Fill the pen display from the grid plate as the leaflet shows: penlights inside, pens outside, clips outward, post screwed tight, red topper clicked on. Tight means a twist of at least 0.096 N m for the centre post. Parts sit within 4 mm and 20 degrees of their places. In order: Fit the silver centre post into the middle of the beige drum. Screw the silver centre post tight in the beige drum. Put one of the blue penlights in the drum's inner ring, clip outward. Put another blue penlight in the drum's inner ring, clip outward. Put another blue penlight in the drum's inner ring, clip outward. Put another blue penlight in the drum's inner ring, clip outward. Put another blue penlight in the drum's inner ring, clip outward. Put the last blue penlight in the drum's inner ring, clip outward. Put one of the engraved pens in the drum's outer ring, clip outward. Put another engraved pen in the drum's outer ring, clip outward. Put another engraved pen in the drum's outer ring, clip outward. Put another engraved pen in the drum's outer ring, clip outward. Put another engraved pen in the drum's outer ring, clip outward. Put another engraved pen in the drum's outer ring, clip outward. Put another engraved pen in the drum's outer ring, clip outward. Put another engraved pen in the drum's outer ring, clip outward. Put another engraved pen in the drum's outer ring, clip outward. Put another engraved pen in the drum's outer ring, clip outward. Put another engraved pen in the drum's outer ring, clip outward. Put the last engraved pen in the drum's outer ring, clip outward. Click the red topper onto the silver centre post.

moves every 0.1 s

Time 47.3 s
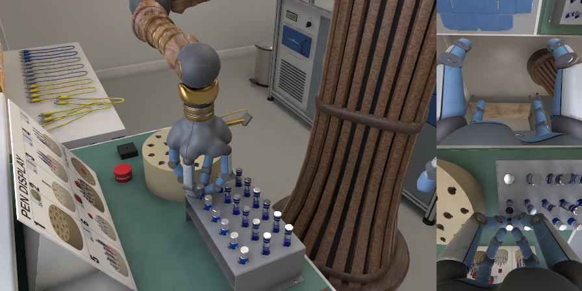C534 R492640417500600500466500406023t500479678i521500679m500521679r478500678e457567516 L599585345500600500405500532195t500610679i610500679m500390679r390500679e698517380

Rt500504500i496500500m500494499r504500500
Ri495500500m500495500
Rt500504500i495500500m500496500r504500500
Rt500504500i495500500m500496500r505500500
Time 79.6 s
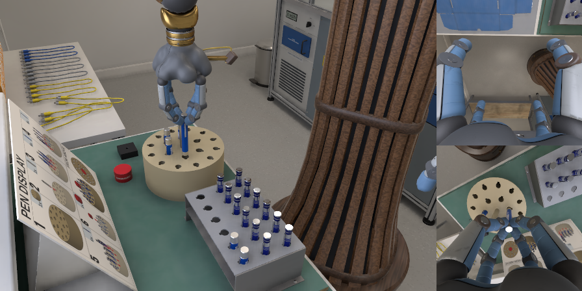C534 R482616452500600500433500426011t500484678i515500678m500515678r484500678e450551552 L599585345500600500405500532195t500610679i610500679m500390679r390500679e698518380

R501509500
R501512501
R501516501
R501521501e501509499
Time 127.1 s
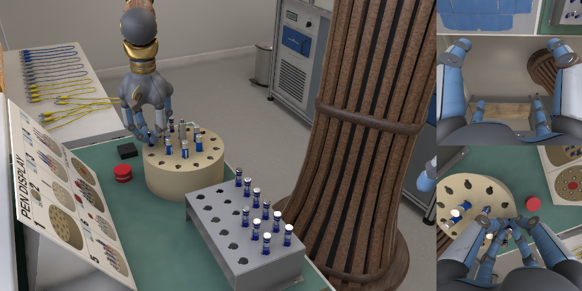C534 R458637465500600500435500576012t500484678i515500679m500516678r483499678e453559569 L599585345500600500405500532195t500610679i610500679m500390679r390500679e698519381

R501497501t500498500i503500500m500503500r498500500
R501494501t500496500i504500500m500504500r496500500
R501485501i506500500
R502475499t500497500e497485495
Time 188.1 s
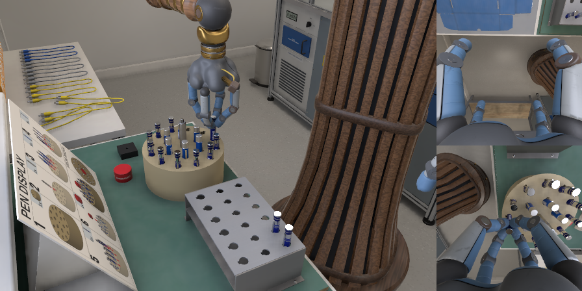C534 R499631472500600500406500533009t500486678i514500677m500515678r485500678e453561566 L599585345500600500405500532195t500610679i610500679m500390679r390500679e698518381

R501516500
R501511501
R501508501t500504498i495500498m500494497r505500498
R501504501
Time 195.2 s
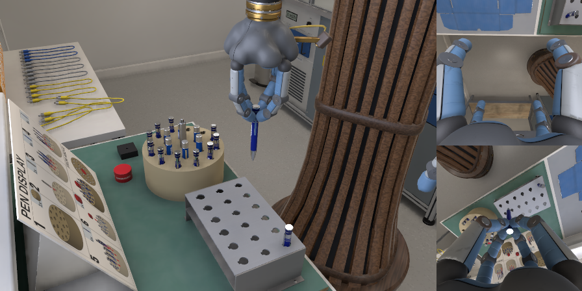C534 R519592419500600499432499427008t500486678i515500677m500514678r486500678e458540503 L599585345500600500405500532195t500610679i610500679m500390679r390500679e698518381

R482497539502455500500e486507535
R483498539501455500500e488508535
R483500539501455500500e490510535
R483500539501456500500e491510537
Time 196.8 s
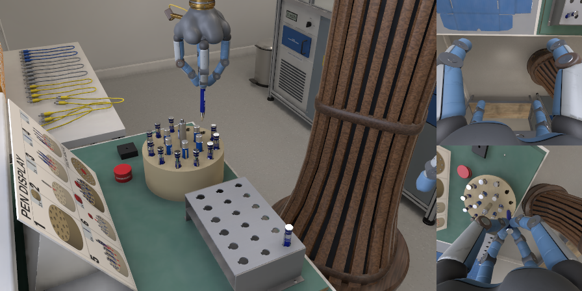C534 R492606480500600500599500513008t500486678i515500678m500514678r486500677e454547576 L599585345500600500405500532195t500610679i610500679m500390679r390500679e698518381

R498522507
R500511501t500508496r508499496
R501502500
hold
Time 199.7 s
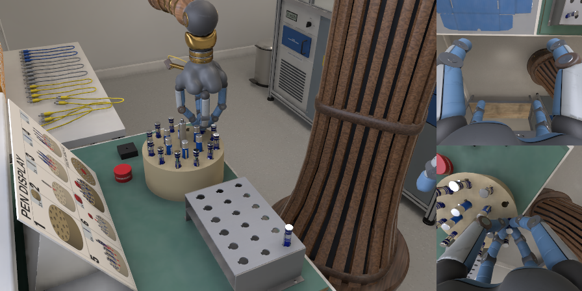C534 R491637481500600500598500518008t500486679i515500678m500514678r486500678e457565580 L599585345500600500405500532195t500610679i610500679m500390679r390500679e698518381

Rt500502499i498500499m500497498r502500499
R501500500t500499500i501500500m500501500r499500500
Rt500499500i501500500m500501500r499500500
R501499501t500498500i502500500m500502500r498500500
R501497501t500498500i502500500m500502500r498500500
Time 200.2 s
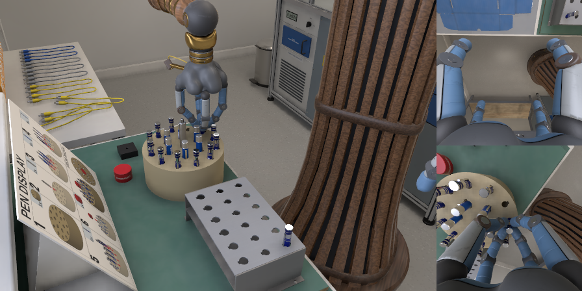C534 R491637481500600500598500518013t500484679i517500678m500517679r484500678e457565580 L599585345500600500405500532195t500610679i610500679m500390679r390500679e698518381

R501494501t500495500i505500500m500505500r495500500
R501485501t500495500e497489495
R501474499i503500501
R505464491r498500501
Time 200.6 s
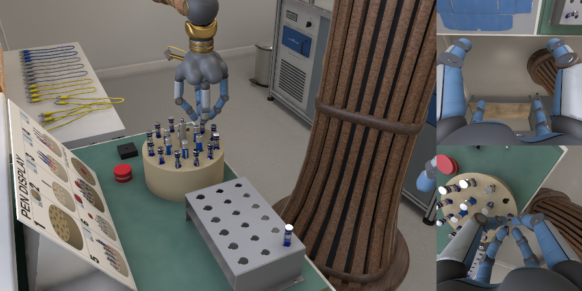C534 R492628480500600500598500518022t500479679i521500678m500521679r480500678e456560579 L599585345500600500405500532195t500610679i610500679m500390679r390500679e698518381

R510459480500502500500
R519467462501505500500
R525479447501508500500r499500500e487487425
R529489440500509500500
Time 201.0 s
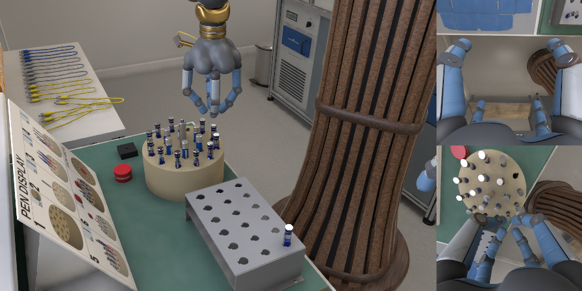C534 R500616461500600500600500509023t500479679i521500679m500521679r479500679e451553557 L599585345500600500405500532195t500610679i610500679m500390679r390500679e698518381

R529495440500510500500
R530498441499510500500
R530499441499510500500e512500427
R529499441499510500500e516499431
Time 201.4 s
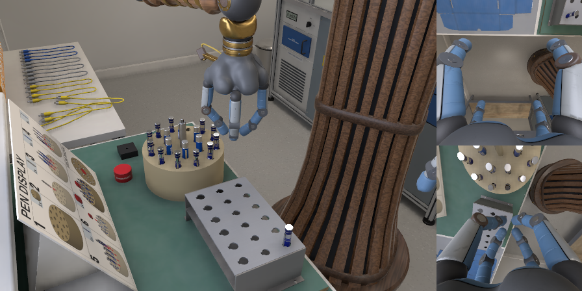C534 R512615434500600501600500494023t500479679i521500679m500521679r478500679e453552523 L599585345500600500405500532195t500610679i610500679m500390679r390500679e698518381

R529499440498510500500e520500435
R529500440498510500500e524501438
R528500440499510500500e527499441
R528502440499510500500e531499443
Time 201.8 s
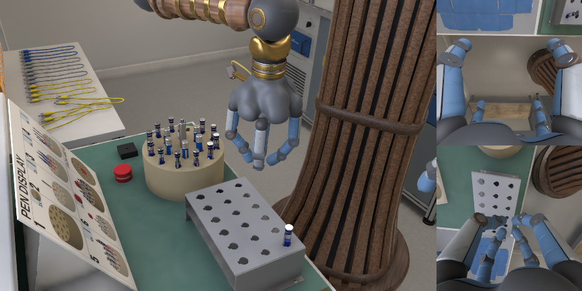C534 R525615407500600502598500478023t500479679i521500679m500521679r478500679e463551494 L599585345500600500405500532195t500610679i610500679m500390679r390500679e698518381

R528505441498510500500e534502447
R525513446498508500500e535507453
R521521455498506501500e533511461
R513526472e523514476
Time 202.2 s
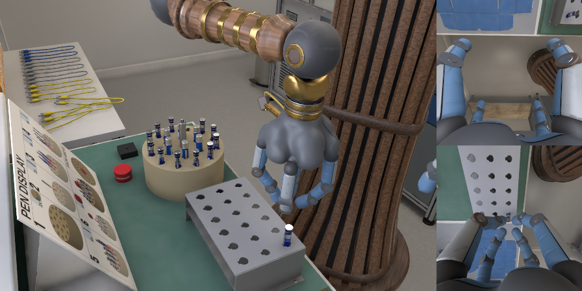C534 R536622384500600502595501468023t500479679i521500679m500521679r478500679e478553473 L599585345500600500405500532195t500610679i610500679m500390679r390500679e698518381

R505528488498501500500e511515491
R499526498
R498523502
R499519502
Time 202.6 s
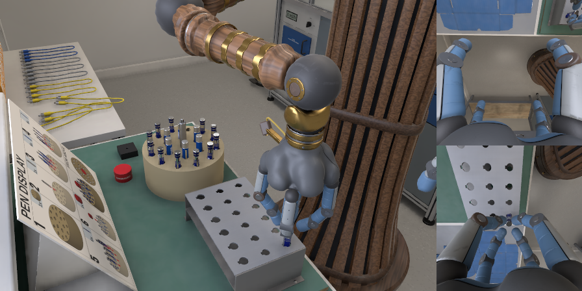C534 R536633382500600501594500467023t500479679i521500679m500521679r478500679e481559471 L599585345500600500405500532195t500610679i610500679m500390679r390500679e698518381

R500518501
R499513501
R499508502
R500504502
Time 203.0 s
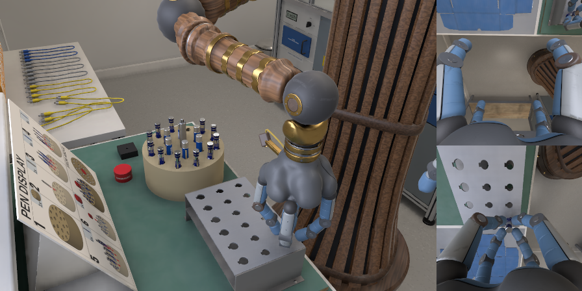C534 R536638382500600501594500467023t500479679i521500679m500521679r478500679e481563471 L599585345500600500405500532195t500610679i610500679m500390679r390500679e698518381

hold
hold
R499498501
hold
hold
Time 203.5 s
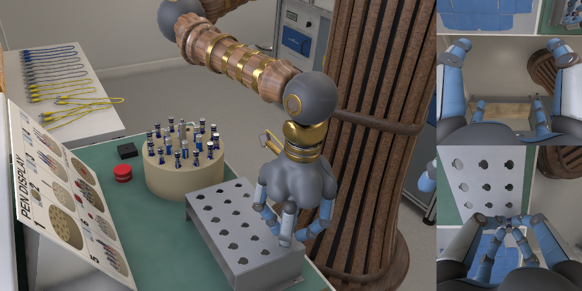C534 R536638382500600500594500467023t500479679i521500679m500521679r478500679e481563471 L599585345500600500405500532195t500610679i610500679m500390679r390500679e698518381

hold
R499499502
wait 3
Rt500505500i495500500m500495500r505500500
hold
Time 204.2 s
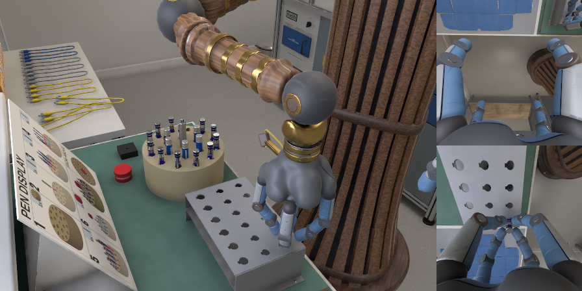C534 R536638382500600500594500467021t500480679i521500679m500521679r479500679e481563472 L599585345500600500405500532195t500610679i610500679m500390679r390500679e698518381

Rt500505500m500495500r505500500
Rt500504500i495500500m500495500r506500500
Rt500503499i496500498m500496498r504500498
Rt500506497i491500495m500491495r509500495
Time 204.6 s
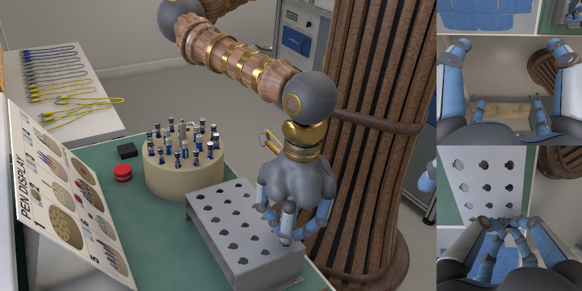C534 R536638382500600500594500467011t500485679i515500679m500516679r484500679e481563472 L599585345500600500405500532195t500610679i610500679m500390679r390500679e698518381

Rt500508495i488501493m500488493r512500493
hold
R499493501
R499481501r510500494e500489497
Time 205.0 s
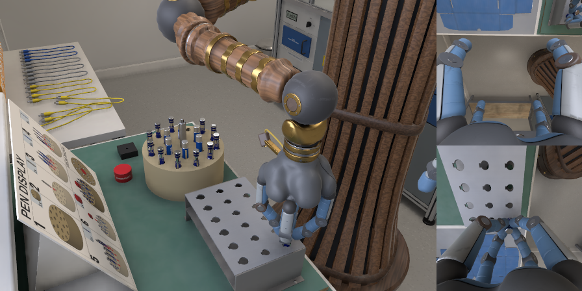C534 R535637382500600500594500467008t500486678i514500678m500515678r486500678e481562471 L599585345500600500405500532195t500610679i610500679m500390679r390500679e698518381

R500465502e498482498
R500451502i490500495e498475497
R498442504500502500500e497471498
R495437509500503500500e495469501
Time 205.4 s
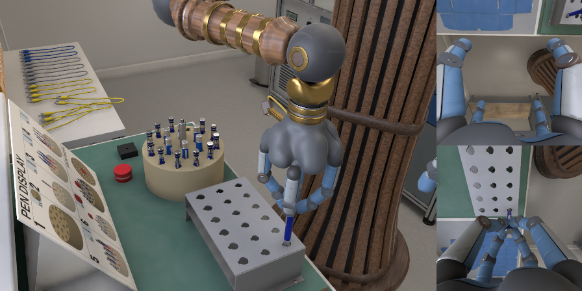C534 R535618383500600500594500466008t500486678i514500678m500515678r486500678e479551471 L599585345500600500405500532195t500610679i610500679m500390679r390500679e698518381

R489442521500510500500e487473512
R479456539501521500500e477482526
R471471553501529499500e469491540
R467483559501534499500e467497548
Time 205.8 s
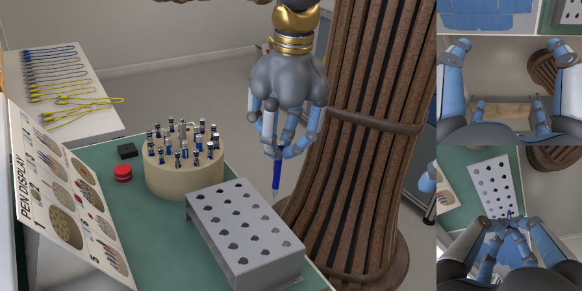C534 R527598398500600499581500441008t500486678i514500678m500514678r486500678e469542484 L599585345500600500405500532195t500610679i610500679m500390679r390500679e698518381

R466490561501537499500e467487556
R467496561501537499500e471480559
R467498561502537500500e475488560
R467501562502538499500e479499563
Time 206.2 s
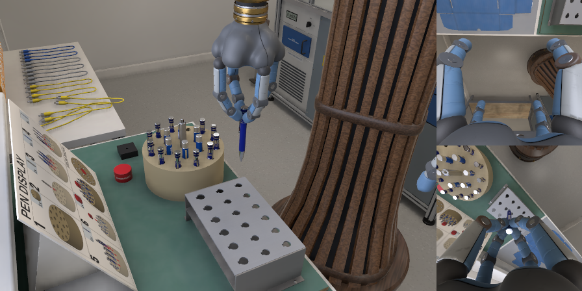C534 R513595424499600499536499407008t500486678i514500678m500514678r486500678e455537511 L599585345500600500405500532195t500610679i610500679m500390679r390500679e698519381

R467499561501538499500
R467500562501537499500
R467501562501537499500e493502569
R467502562501537499500e498499573
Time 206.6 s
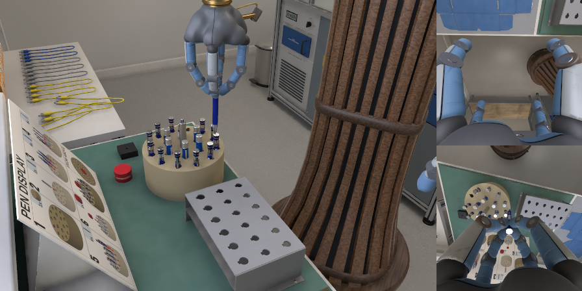C534 R499595451500600499480499402008t500486678i514500678m500514678r486500678e450537543 L599585345500600500405500532195t500610679i610500679m500390679r390500679e698518381

R467505561501537499500
R468510560501537500500
R472518554502532500500
R478527544502522500500e513516550 Le497501499
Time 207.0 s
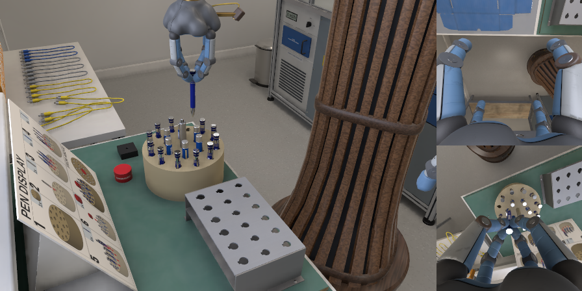C534 R485600477500600499432499426008t500486678i514500678m500514678r486500678e454540577 L599585345500600500405500532195t500610679i610500679m500390679r390500679e698518381

R485530529501513500500e511518533
R493527513e505515514 Le496504498
R499519504i490499494r510501495
hold
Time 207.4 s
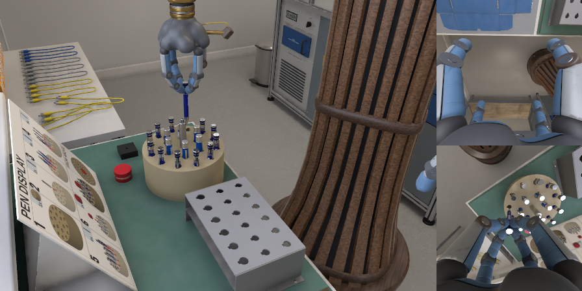C534 R480612485500600500424500435008t500486678i514500678m500514678r486500678e457547587 L599585345500600500405500532195t500610679i610500679m500390679r390500679e698519380

R502499500
R502499501
hold
hold
